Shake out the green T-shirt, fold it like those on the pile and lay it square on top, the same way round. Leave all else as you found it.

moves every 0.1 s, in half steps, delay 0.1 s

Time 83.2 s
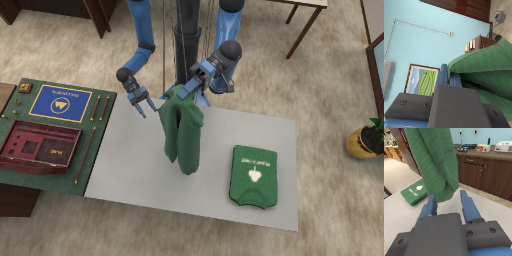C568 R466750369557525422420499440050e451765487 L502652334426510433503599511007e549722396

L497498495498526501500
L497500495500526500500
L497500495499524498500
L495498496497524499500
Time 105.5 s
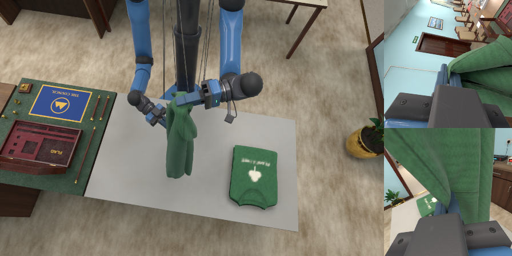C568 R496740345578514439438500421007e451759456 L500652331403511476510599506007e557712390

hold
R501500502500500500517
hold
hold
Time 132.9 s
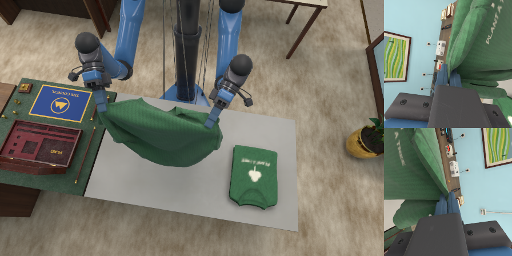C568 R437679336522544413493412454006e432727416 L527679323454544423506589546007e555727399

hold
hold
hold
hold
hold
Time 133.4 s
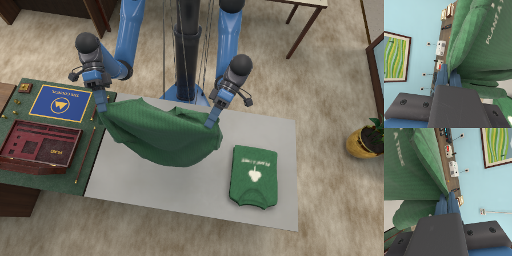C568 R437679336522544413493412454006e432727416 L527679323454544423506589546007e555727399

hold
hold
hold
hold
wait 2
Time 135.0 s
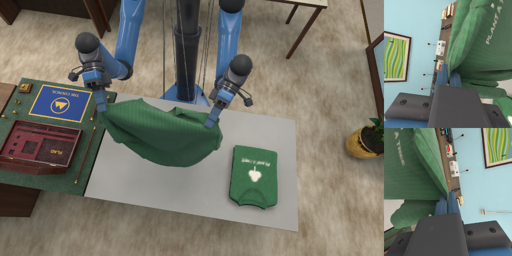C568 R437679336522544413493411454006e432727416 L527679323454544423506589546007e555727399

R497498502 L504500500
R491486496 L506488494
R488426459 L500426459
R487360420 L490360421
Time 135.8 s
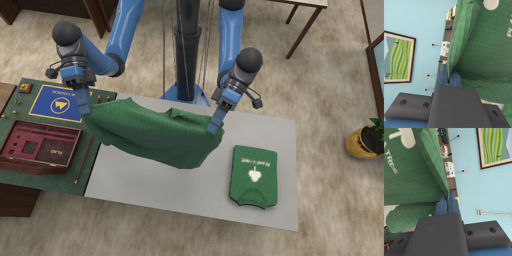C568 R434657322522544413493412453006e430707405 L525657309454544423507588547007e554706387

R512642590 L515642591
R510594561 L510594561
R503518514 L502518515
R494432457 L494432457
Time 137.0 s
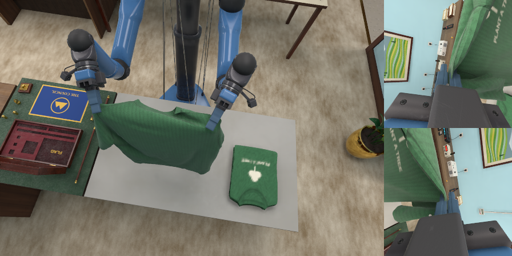C568 R436675334522544413493412454006e431723414 L527675321454543423506589546007e555723396

R493434456 L492434454
R487364413 L487366413
R489372424 L489374424
R495432466 L496436468
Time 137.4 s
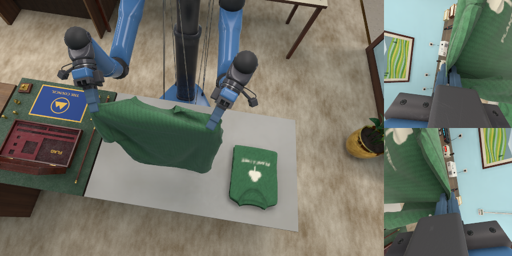C568 R435659325522545414494412452006e429704404 L526659311454544423507588546007e554705387

R503522521 L504520523
R509604573 L511602572
R513642592 L515642591
R509594560 L509596560
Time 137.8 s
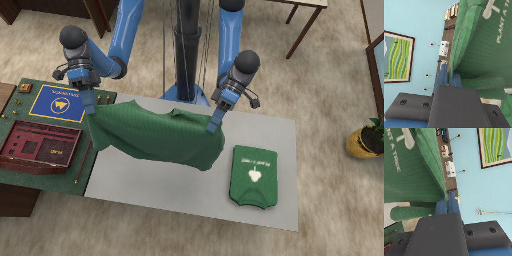C568 R435671331521543412493411454006e431724414 L527671318454544423506588546007e555723396

R504534519 L502532520
L499506498
hold
hold
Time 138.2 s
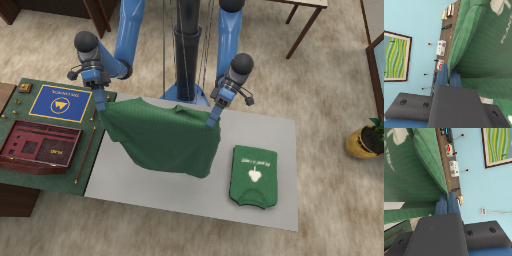C568 R436679336522544413493412454006e431727416 L528679323454543423506589546007e556727399

hold
hold
hold
R500496504 L502498503
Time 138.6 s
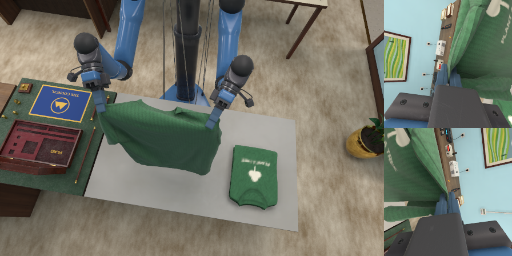C568 R436679336522544413493412453006e431727416 L528679323454544423506589546007e556727399

hold
L501500502
hold
L501498502
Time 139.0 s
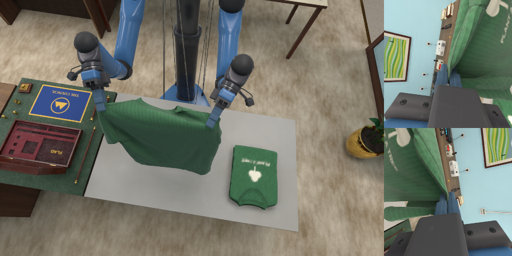C568 R436679336522544413493412454006e431727416 L528679323454544423506589546007e556727399

R500496504
hold
hold
hold
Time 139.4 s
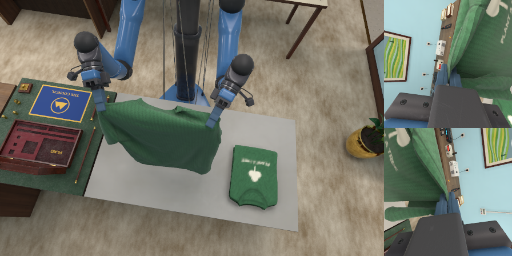C568 R436679337522544413493412454006e431727417 L528679323454544423506589546007e556727399

hold
hold
hold
hold
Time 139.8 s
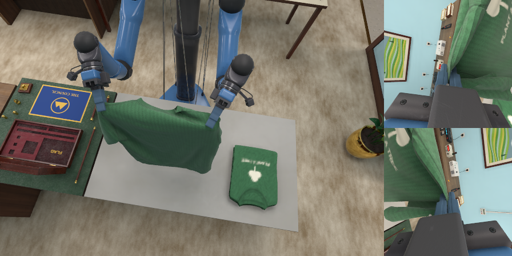C568 R436679337522544413493412454006e431727416 L528679323454544423506589546007e556727399

hold
hold
hold
hold
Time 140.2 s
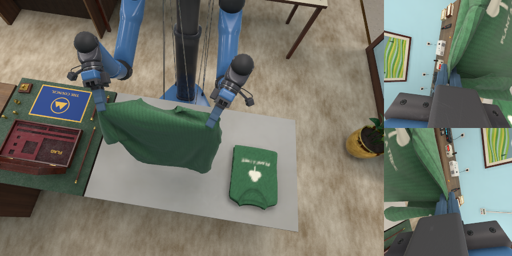C568 R436679337522544413493412454006e431727416 L528679323454544423506589546007e556727399

hold
hold
hold
hold
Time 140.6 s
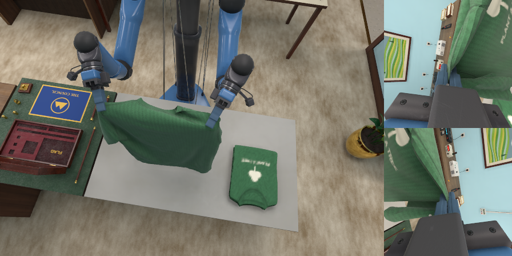C568 R436679337522544413493412454006e431727416 L528679323454544423506589546007e556727399

hold
hold
hold
hold
hold
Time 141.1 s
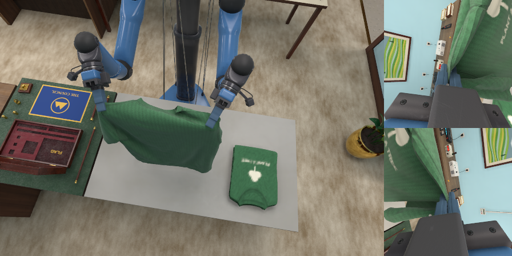C568 R436679337522544413493412454006e431727417 L528679323454544423506589546007e556727399

hold
hold
hold
hold
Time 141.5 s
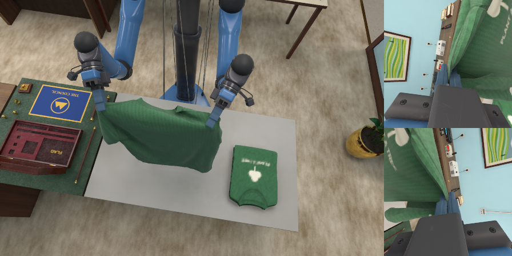C568 R436679337522544413493411454006e431727417 L528679323454544423506589546007e556727399

hold
hold
hold
hold
hold
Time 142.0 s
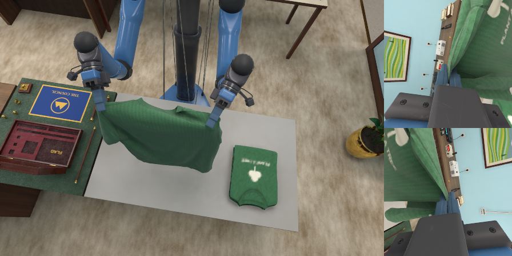C568 R436679337522544413493412454006e431727417 L528679323454544423506589546007e556727399

hold
hold
hold
hold
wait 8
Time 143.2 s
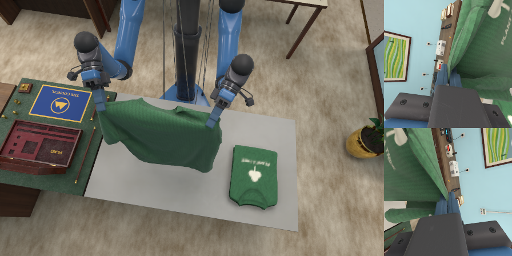C568 R436679337522544413493412454006e431727417 L528679323454544423506589546007e556727399

hold
hold
hold
hold
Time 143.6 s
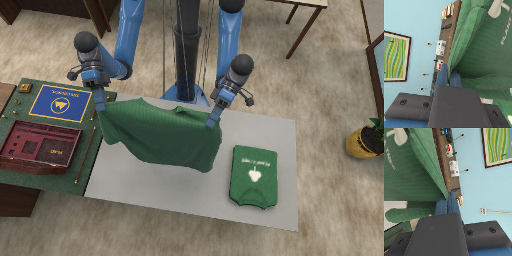C568 R436679337522544413493412454006e431727416 L528679323454544423506589546007e556727399

hold
hold
hold
hold
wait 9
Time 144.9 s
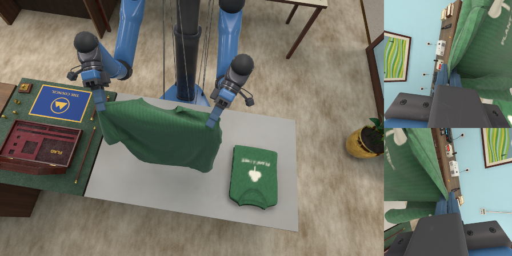C568 R436679337522544413493412454006e431727417 L528679323454544423506589546007e556727399

hold
hold
hold
hold
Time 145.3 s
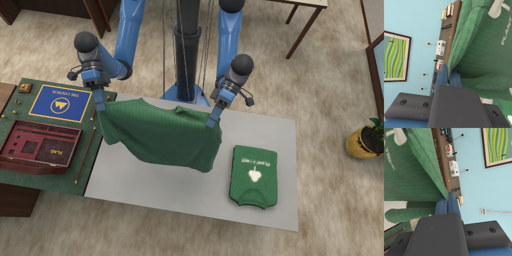C568 R436679337522544413493412454006e431727417 L528679323454544423506589546007e556727399

hold
hold
hold
hold
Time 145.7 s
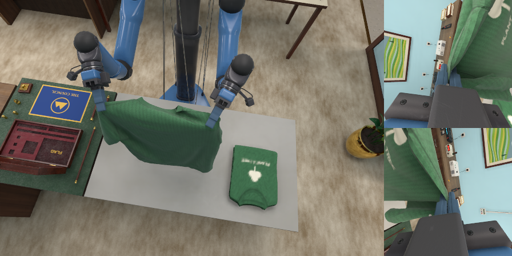C568 R436679337522544413493412454006e431727416 L528679323454544423506589546007e556727399

hold
hold
hold
hold
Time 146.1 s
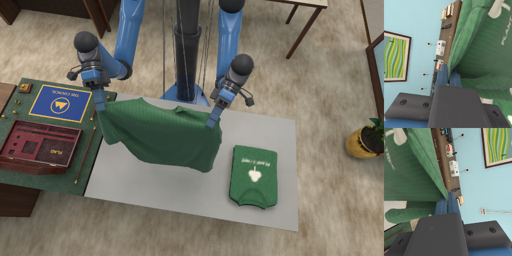C568 R436679337522544413493412454006e431727417 L528679323454544423506589546007e556727399

hold
hold
hold
hold
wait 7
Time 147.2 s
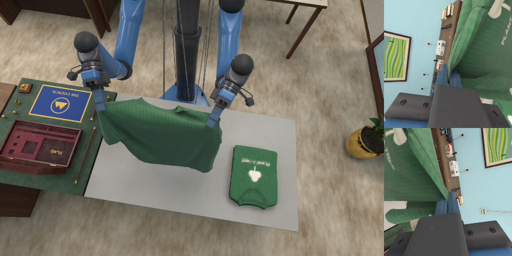C568 R436679337522544413493412454006e431727417 L528679323454544423506589546007e556727399

hold
hold
hold
hold
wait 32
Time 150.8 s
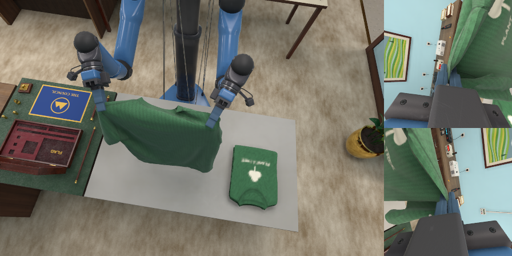C568 R436679337522544413493412454006e431727417 L528679323454544423506589546007e556727399

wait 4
B500501498
B498504492
B497508483
B495513474
B494517465
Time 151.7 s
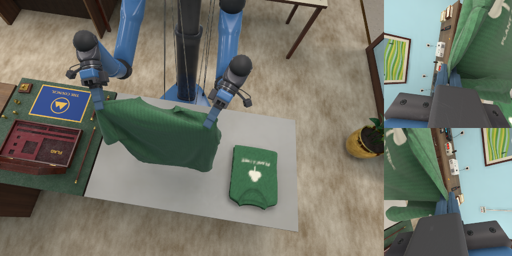C568 R432679340519544412491412454006e431727421 L523679323451544425508588546007e554727397

B492521457
B492525450
B491529443
B490532437
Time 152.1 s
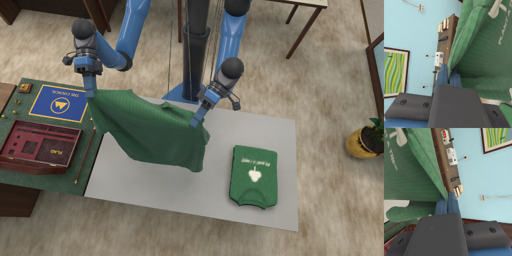C568 R421679354506544410485412456006e431727436 L509679324441544432515589544007e549727393

B489534432
B489536428
B488537424
B488539422
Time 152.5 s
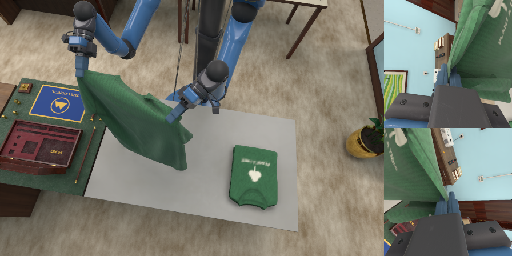C568 R408679378487544411476412460006e435727456 L487679330428544446524589540007e541727388

B488540421
B488539421
B488539421
B488538423
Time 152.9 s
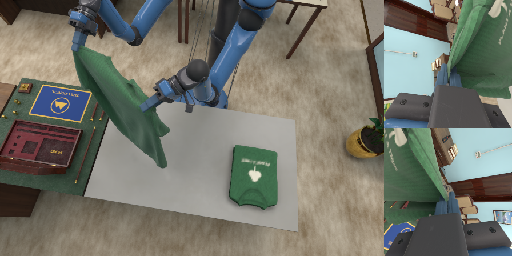C568 R400679408465544417467412467006e445727477 L465679342417544466533589533007e531727385

B488537426
B489534430
B490532435
B490529441
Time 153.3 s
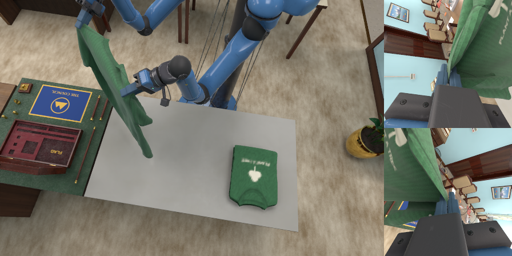C568 R399679437447544427460412476006e458727493 L448679358411544485539589525007e522727385

B491526448
B492522455
B494519462
B495515470
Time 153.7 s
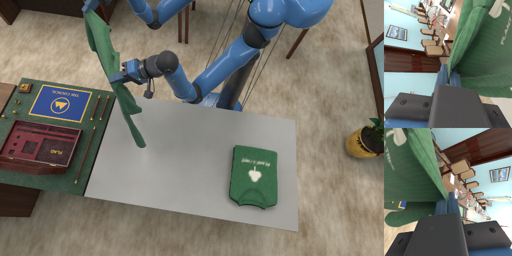C568 R402679456437544436457412482006e468727502 L438679370410544499543589519007e516727386

B496510479
B498505488
hold
hold
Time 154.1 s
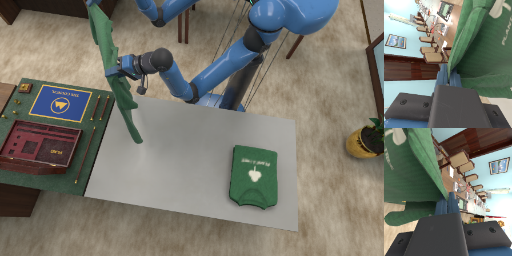C568 R404679462433544440456412484006e471727504 L435679375410543504544589516007e514727386

R498500501
hold
hold
hold
